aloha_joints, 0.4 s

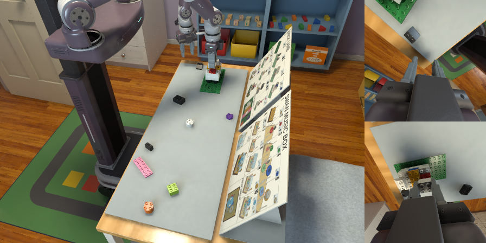R joints -42 67 21 51 -1 41 41, 446 151 124, 1 -1 -100, 2 -100 1, 31. L joints 21 37 54 98 -1 -9 -75, 289 275 85, 0 -1 -100, -82 -57 1, 40. Torso joints 824. Base. Camera 674 -967 873, -24 67 -70, 96 28 -6
[0.359, 0.640, 0.948, 1.716, -0.019, -0.159, -1.304, 0.42, -0.728, 1.161, 0.360, 0.898, -0.022, 0.714, 0.720, 0.33, 0.824, 0.000, 0.000, 0.000]

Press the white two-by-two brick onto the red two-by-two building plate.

[0.359, 0.640, 0.949, 1.716, -0.019, -0.160, -1.304, 0.42, -0.721, 1.212, 0.350, 0.863, -0.023, 0.708, 0.713, 0.22, 0.824, 0.000, 0.000, 0.000]
